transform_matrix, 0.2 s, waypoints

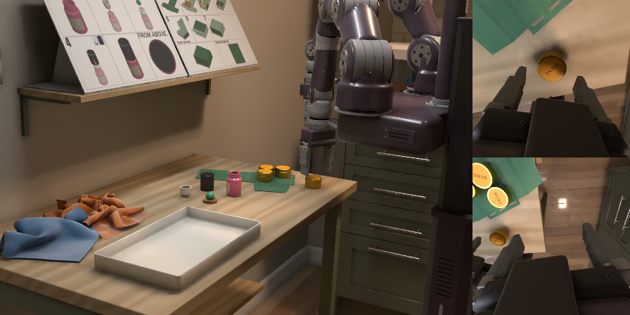R 448 -238 167, 0 1 -100, 28 -96 0, 94. L 332 -80 59, 0 0 -100, -30 -95 0, 76. Base. Camera -616 1535 560, 59 -77 -25, -79 -62 3
right matrix: 0.961 0.277 0.003 0.448 0.277 -0.961 0.005 -0.238 0.004 -0.004 -1.000 0.167; gripper: 0.094
left matrix: 0.955 -0.298 0.000 0.332 -0.298 -0.955 0.002 -0.080 -0.001 -0.002 -1.000 0.059; gripper: 0.076
base: 0.000 0.000 0.000

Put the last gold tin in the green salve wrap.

right matrix: 0.961 0.277 0.002 0.448 0.277 -0.961 0.006 -0.238 0.003 -0.005 -1.000 0.166
left matrix: 0.955 -0.298 0.000 0.333 -0.298 -0.955 0.001 -0.079 0.000 -0.001 -1.000 0.034
